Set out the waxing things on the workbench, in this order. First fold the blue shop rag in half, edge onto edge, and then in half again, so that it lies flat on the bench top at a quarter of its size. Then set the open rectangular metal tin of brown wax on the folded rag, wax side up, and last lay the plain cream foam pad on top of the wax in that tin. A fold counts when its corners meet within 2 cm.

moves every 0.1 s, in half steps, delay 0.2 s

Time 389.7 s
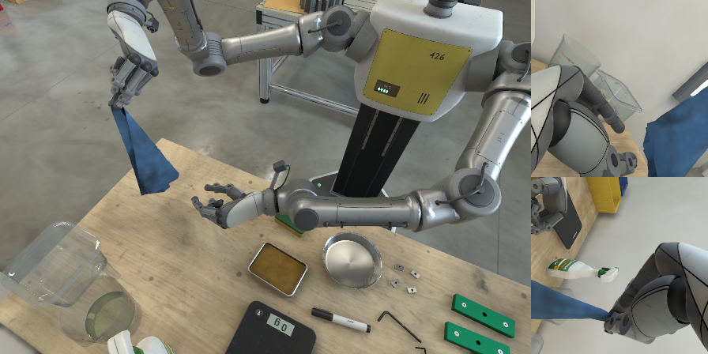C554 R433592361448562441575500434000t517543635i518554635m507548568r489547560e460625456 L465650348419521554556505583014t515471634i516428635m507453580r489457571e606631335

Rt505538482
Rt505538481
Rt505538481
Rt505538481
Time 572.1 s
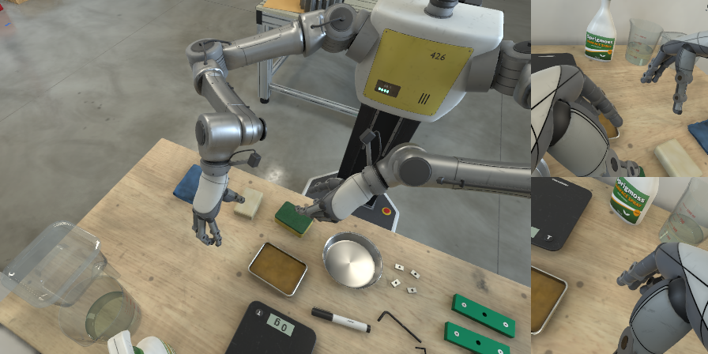C554 R484663334524597505445518419104t509490633i525608636m507613635r489613631e463623439 L532649343444571542555494583028t514480634i516419635m507453580r489456571e654589317

R595506442495496524500 L605488460495502498500
R593514443494494527500 L605488460495502498500
R579524451494496522500 L605488460495502498500
R559538464497498514500e537524445 L603486460495502498500e597466534
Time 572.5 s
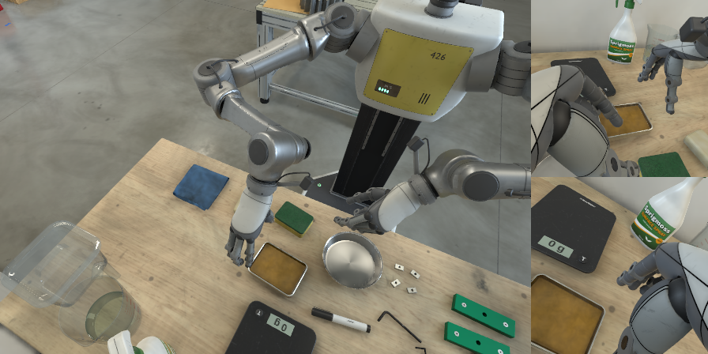C554 R503665322506600501445504416104t509490633i525608636m507613635r489613631e471628421 L553647334445574539556497583028t514480634i516419635m507453580r489456571e676583319

R533542481e524522470 L593488464497502497500
R515538494498498501500e513522490 L579490471497502497500
R503526501 L560492477497500497500
L541494484497500499500
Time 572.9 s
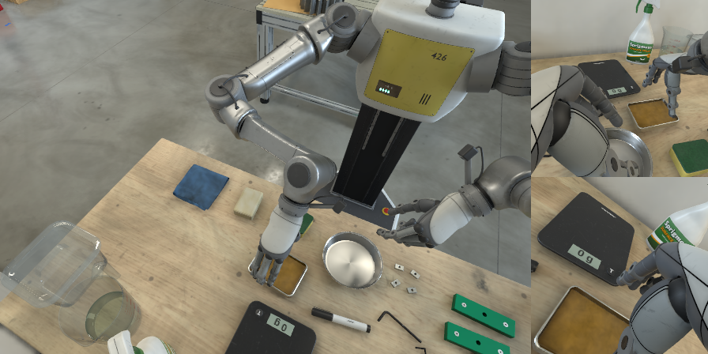C554 R511673316499600500446500416104t509490633i525608636m507613635r489613631e477632413 L573645326446576537557500582028t514480634i516419635m507453580r489456571e696577327

L525496492
hold
hold
hold
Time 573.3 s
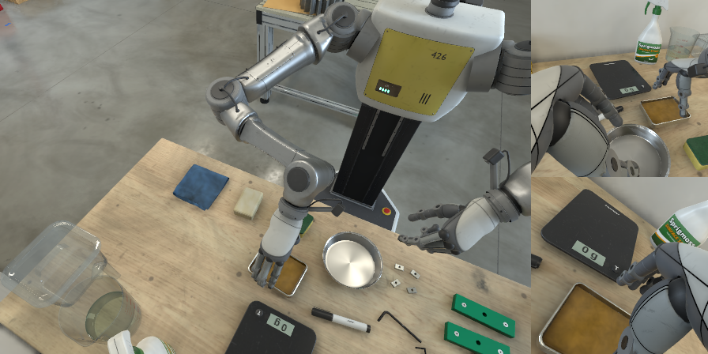C554 R511675316500600500446500416104t509490633i525608636m507613635r489613631e477633414 L579644323447576536557500582028t514480634i516419635m507453580r489456571e702577330

hold
L500498504
R499498503
R497498503
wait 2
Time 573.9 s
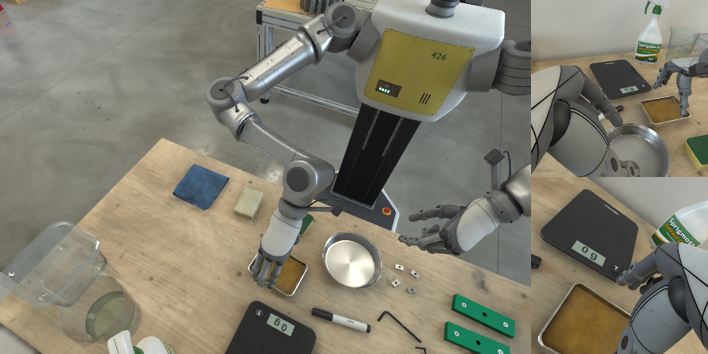C554 R511675316500600500446500416104t509490633i525608636m507613635r489613631e477633414 L579644323447576536557500582028t514480634i516419635m507453580r489456571e702577330

R499498503
hold
R501504502
R502520504500502500500
R502534504
R502544504
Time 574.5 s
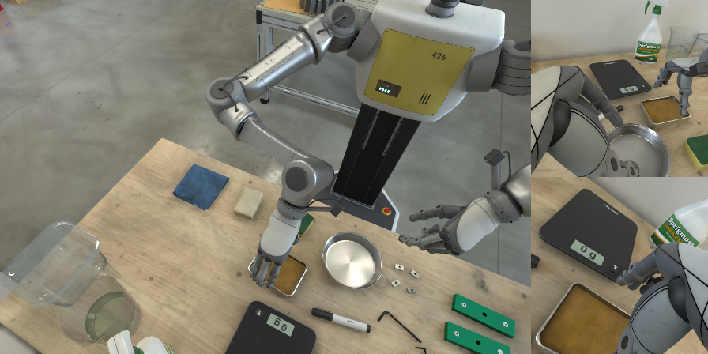C554 R511676316500600500446500416104t509490633i525608636m507613635r489613631e477634414 L579644323447576536557500582028t514480634i516419635m507453580r489456571e702577330

R500544504
R499534503
R501522502
R501510502
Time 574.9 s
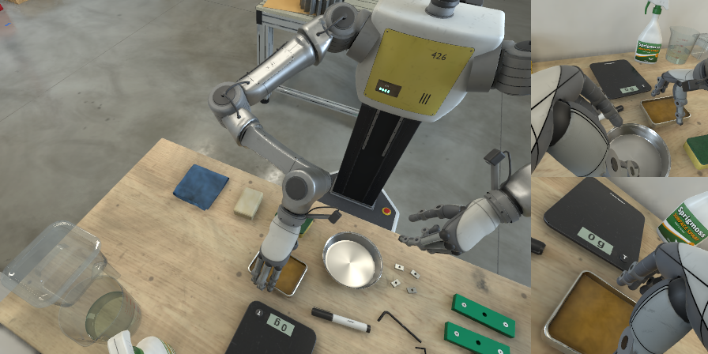C554 R511685316500600500445500416104t509490633i525608636m507613635r489613631e478639415 L579644323447576536557500582028t514480634i516419635m507453580r489456571e702577330

hold
Ri500505498
Rt501505501m500497500r500497500
Rt501508501i500504499m500494500r500493500
Rt501506500m500491500r500491500
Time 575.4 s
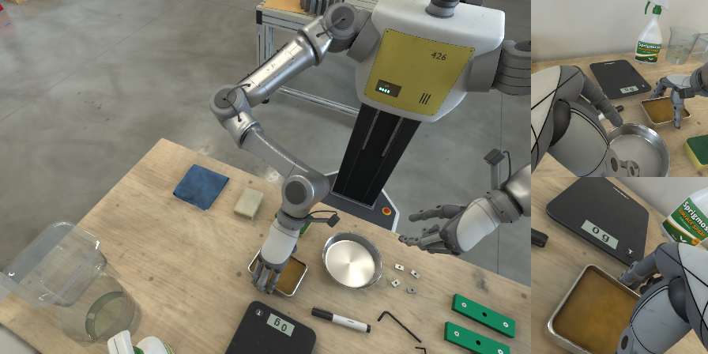C554 R511687316500600500446500416104t509490633i525609636m507613635r489613631e479640415 L579644323447576536557500582028t514480634i516419635m507453580r489456571e702577330

Rt500502500m500495500r500495500
Rt500498500m500495500r500494500
Rt500507501i500497501m500499500r500499500
Rt501518501i500492502m500497500r500498500
Rt501527501i500488503m500496500
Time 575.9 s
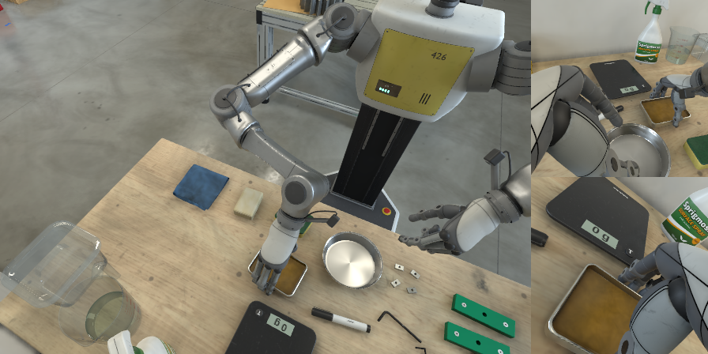C554 R511687316500600500446500416098t510495634i525612635m507605635r489605631e479640415 L579644323447576536557500582028t514480634i516419635m507453580r489456571e702577330

R501494502t500522501m500492500r500495501
R501484502t500522500i499490502m500490500r500494501
R501470502t500522500
R499458503t500522500e494474492
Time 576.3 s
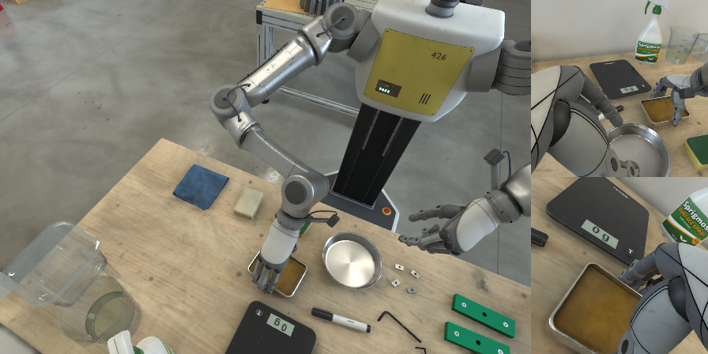C554 R511687316500600500446500416091t510500634i525608636m507606635r489606631e479640415 L579644323447576536557500582028t514480634i516419635m507453580r489456571e702577330

R501454502t500523501i500492502
R502458504t500523501
R501462502t500523501
R499472503t500523500
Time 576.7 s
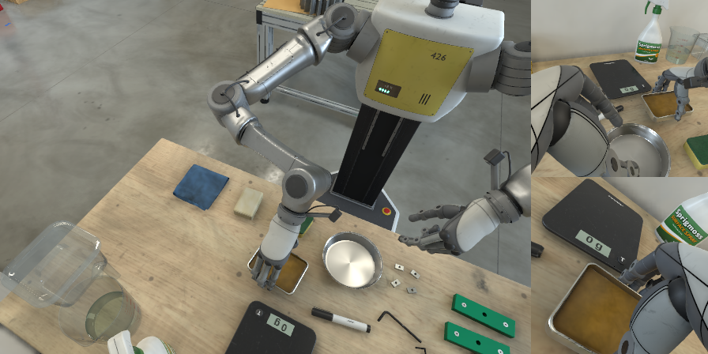C554 R511680316500600500446500416091t510499634i525607636m507605635r488605631e477636414 L579644323447576537557500582028t514480634i516419635m507453580r489456571e702577330

R499480503t500524500m500492500
Rt500523500
Rt500523500
Rt500523501
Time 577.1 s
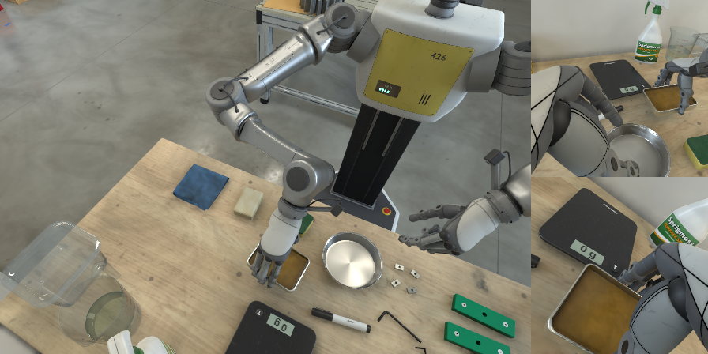C554 R511675316500600500446500416091t510499634i525607637m507605635r489605631e477634414 L579644323447576536557500582028t514480634i516419635m507453580r489456571e702577330

Rt500523501
Rt500523501
Rt500524500
R489494515t500524500
R474492535500498500500t500523500
R456490554t499523500
R444490568500498500500t499523501e459482572
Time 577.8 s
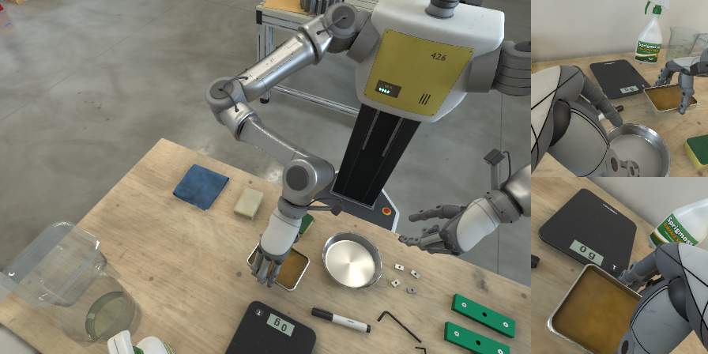C554 R510674317500600500446500416091t510499634i525607637m507605635r489605631e476633415 L579644323447576537557500582028t514480634i516419635m507453580r489456571e702577330

R434490579500496500500t499523501
R428492585t499524501
R426496586502498499500t499524500r501495501
R428498585502496499500t499524500
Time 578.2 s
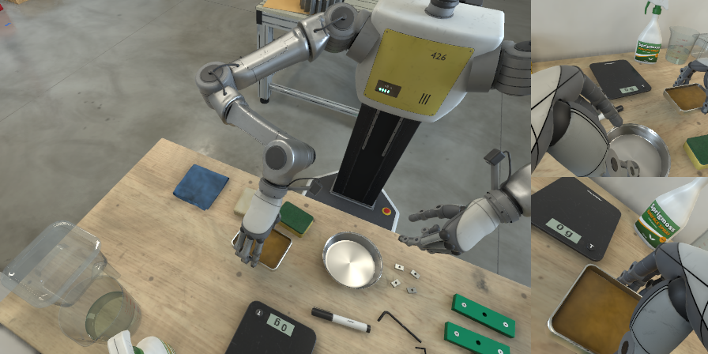C554 R497673332500600499448499415091t510499634i525607637m507605635r489605631e465629436 L579644323447576537557500582028t514480634i516419635m507453580r489456571e702577330

R428500585t499524500e475462604
R427500588500498500500t499523500r500496501
R427500588500496500500t499523500
R429500587t499523500
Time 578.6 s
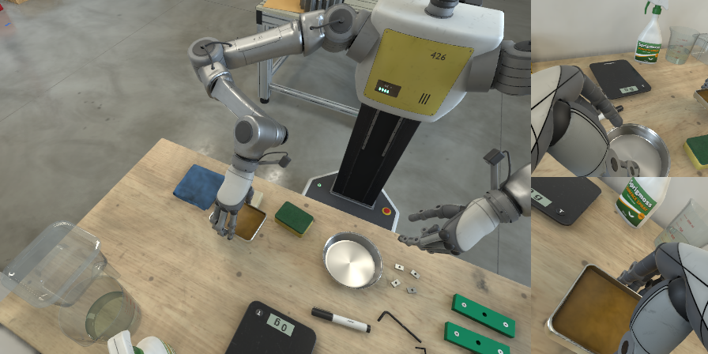C554 R481673350500600500450500414091t510499634i525607637m507605635r489605631e460622459 L579644323447576537557500582028t514480634i516419635m507453580r489456571e702577330

R428500585502498499500t499523500r500497500
R430500585502496499500t499523501
R433506581t499523501
R438516574501498502500t499523501r500496500
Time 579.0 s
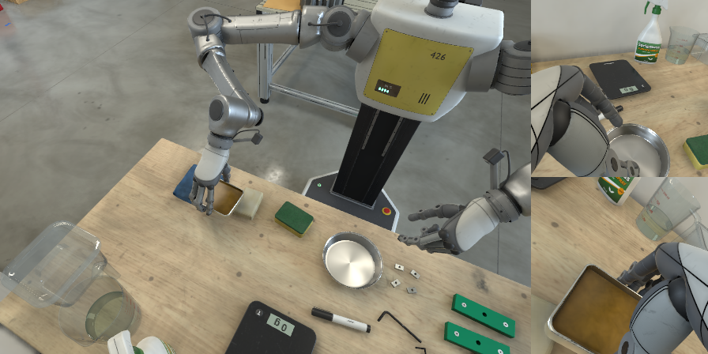C554 R468674366500600500451500413091t510499634i525607637m507605635r489605632e459614475 L579644323447576536557500582028t514480634i516419635m507453580r489456571e702577330

R456532554t499524500
R478544529t499524500i499492501
R496542511500500500500t499524500r500495501
R501530502t499524500e497516493 L503500501
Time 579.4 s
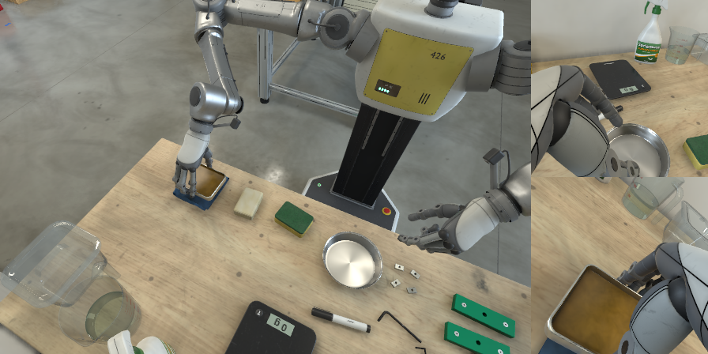C554 R454679381500600500453500412091t510499634i525607637m507605635r489605631e462606490 L579644323447576536557500582028t514480634i516419635m507453580r489456571e702577330

R503514501t499524500
Rt499525501i499493501r500497500
Rt499525501
Rt499525501
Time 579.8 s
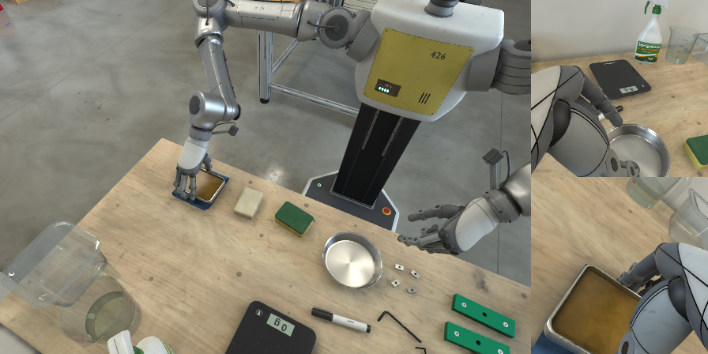C554 R453685382500600500453500412091t510498633i525606637m507604635r489604632e462608490 L579644323447576536557500582028t514480634i516419635m507453580r489456571e702577330

Rt499525500
Rt499525500r500496500
R504496500t499525500
R506496498t499525501
Rt499525501
Rt499525501i499494501
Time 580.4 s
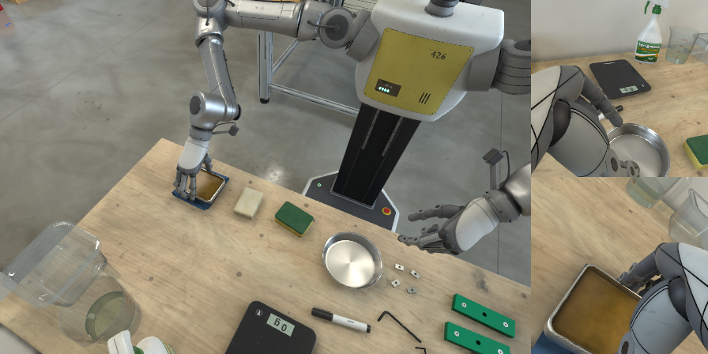C554 R453685382500600500453500412091t510498633i525607637m507604635r489604631e462608490 L579644323447576536557500582028t514480634i516419635m507453580r489456571e702577330

R503498501t499525500
Rt499525500
Rt499525500
Rt499525501i500494501
R503500503t499516501i500496501m500496500r500497500
Rt500504500i500499500m500499500r500499500
R503500501t500499500i500501500m500501500r500501500
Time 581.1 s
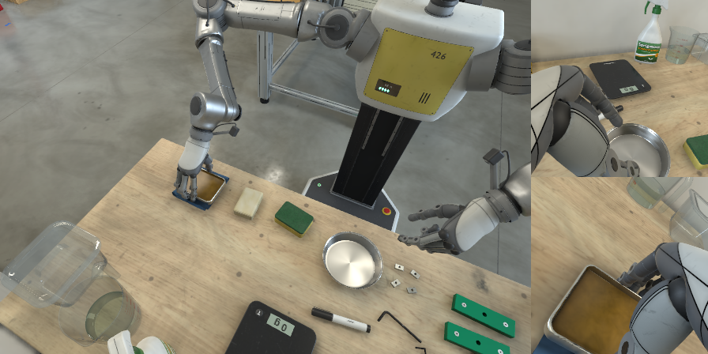C554 R454685381500600500453500412092t510497633i525606637m507604635r489604631e462608489 L579644323447576536557500582028t514480634i516419635m507453580r489456571e702577330

hold
Rm500501500r500501500
Rt500500501m500502500r500502500
Rt500498500i500499500m500504500r500504500
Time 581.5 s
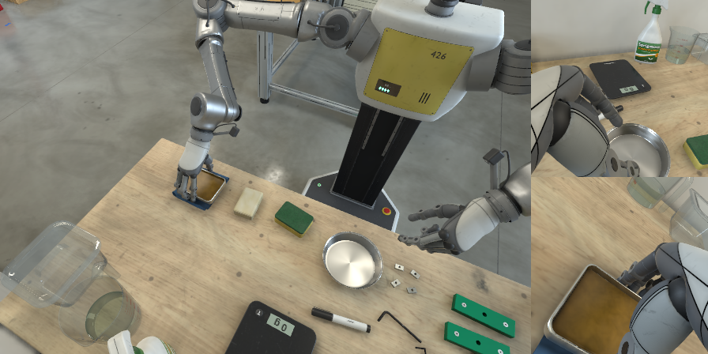C554 R454686381500600500453500412095t510495633i524607636m507605635r489605631e462609489 L579644323447576536557500582028t514480634i516419635m507453580r489456571e702577330

Rt499493499i500502500m500507500r500507500
Rt499494499i500504499r500507500
Rt500497500i500504499r500504500
Rt500501500i500503499
hold
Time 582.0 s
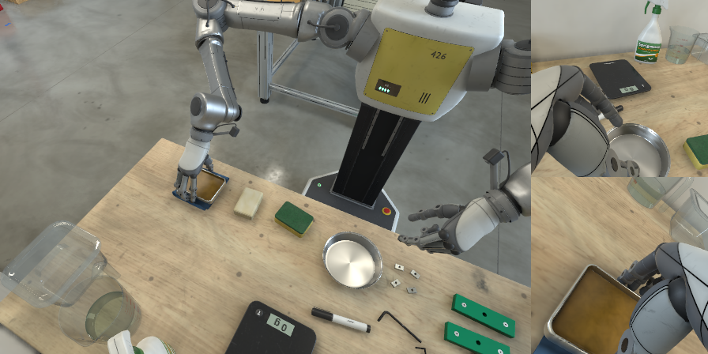C554 R454686381500600500453500412104t509488632i525610636m507612635r488613631e462609489 L579644323447576536557500582028t514480634i516419635m507453580r489456571e702577330

R501490502
R501472502
R506452499
R517436495
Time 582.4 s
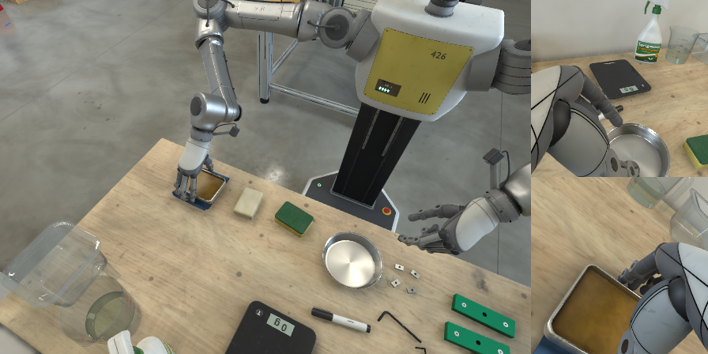C554 R454685381500600500453500412104t509490633i525611635m507612635r488613631e462607489 L579644323447576536557500582028t514480634i516419635m507453580r489456571e702577330

R534434488500498500500
R560454477500494500500
R582476467500492500500
R593488462500492500500
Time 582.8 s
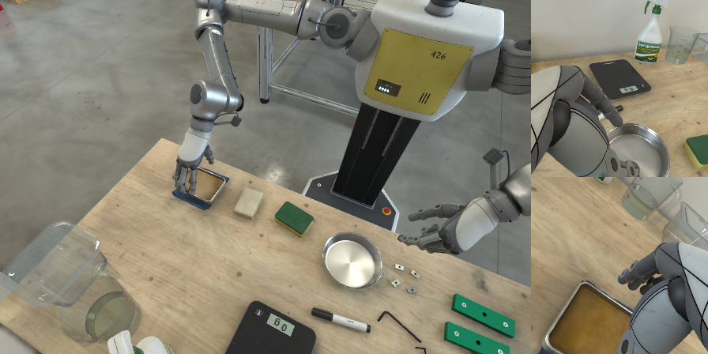C554 R457674380500600500454500411104t509489633i525611635m507612635r488613631e462602490 L579644323447576536557500582028t514480634i516419635m507453580r489456571e702577330

R595492462500492500500
R595494462500494500500
R589498464500494500500e492546431
R576504470500494500500e496542439
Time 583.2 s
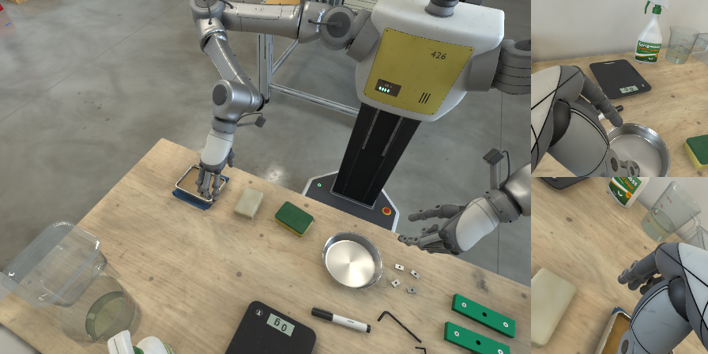C554 R477670371499600500459500409104t509489633i524611635m507612635r488613631e460612478 L579644323447576536557500582028t514480634i516419635m507453580r489456571e702577330

R560512477500494500500e498538451
R534520488
R516522497
R505514502
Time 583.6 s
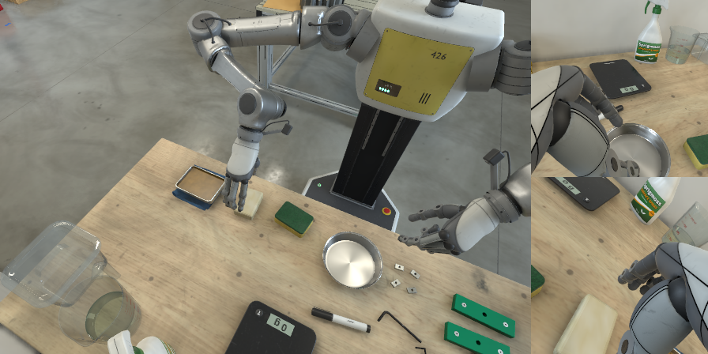C554 R491672366499600500462500407104t509489633i524611635m507612635r488613631e459618469 L579644323447576536557500582028t514480634i516419635m507453580r489456571e702577330

hold
hold
hold
hold
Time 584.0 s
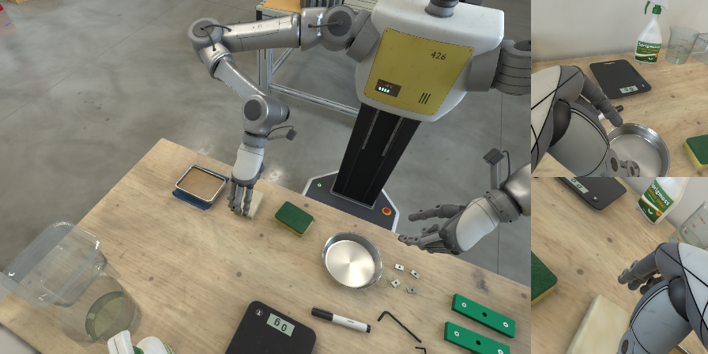C554 R493675365499600500463500407104t509489633i524611635m507612635r488613631e460621468 L579644323447576536557500582028t514480634i516419635m507453580r489456571e702577330

hold
R499498503
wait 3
R500512500499500498500
R500528500
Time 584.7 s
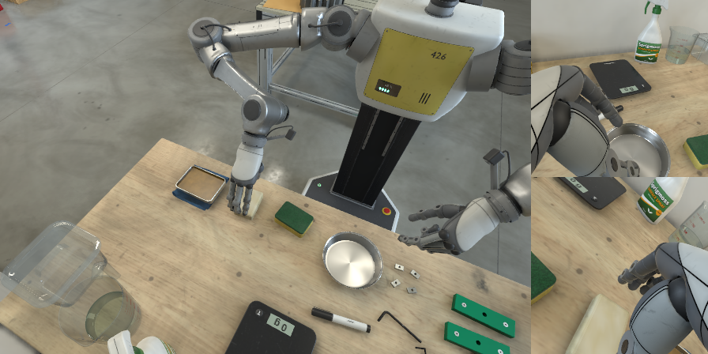C554 R492675365499600500463500407104t509489633i524611635m507612635r488613631e460621468 L579644323447576536557500582028t514480634i516419635m507453580r489456571e702577330

R500540500
R501542502
R503534501
R503524501
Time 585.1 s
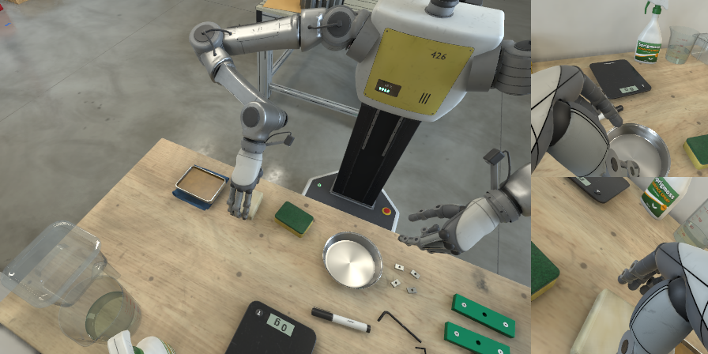C554 R492682365500600500463500407104t509489633i524611635m507612635r488613631e460626468 L579644323447576536557500582028t514480634i516419635m507453580r489456571e702577330

R503512501
hold
hold
Rt501506501i501500500m500498500r500498500
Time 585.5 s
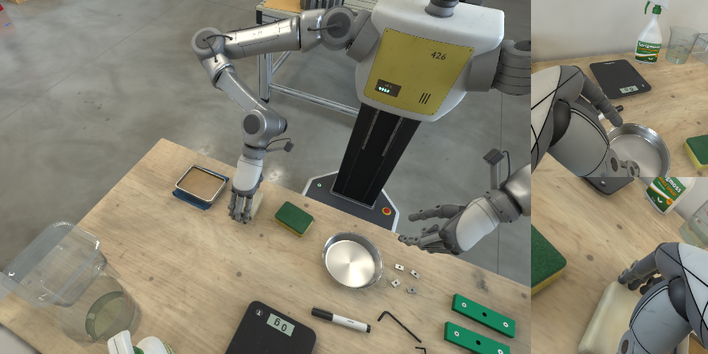C554 R492686365500600500463500407104t509489633i524611635m507612635r488613631e461628468 L579644323447576536557500582028t514480634i516419635m507453580r489456571e702577330

Rt501509501i500496500m500495500r500494500
R501498502t502511501i500493500m500492500r500491500
Rt501506500i500492499m500490500r500490500
Rt501505500m500490500r500494500
Rt501505500i500499499m500495500r500494500
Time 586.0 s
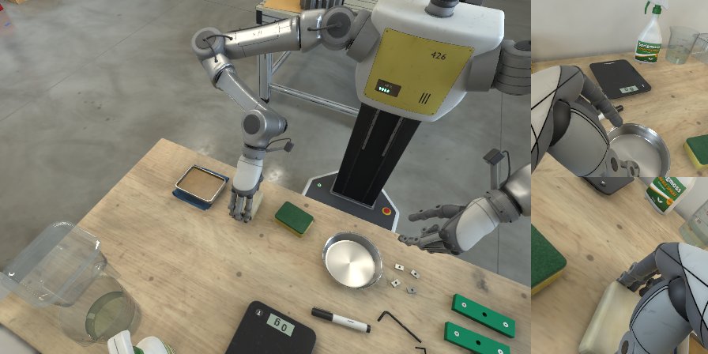C554 R492686365500600500463500407089t510500634i525604637m507606635r489606631e461628468 L579644323447576536557500582028t514480634i516419635m507453580r489456571e702577330

Ri500497500m500496500
Rm500499500r500494500
Rt500509501i500494501m500498500r500495500
Rt501511501i500494501m500497500
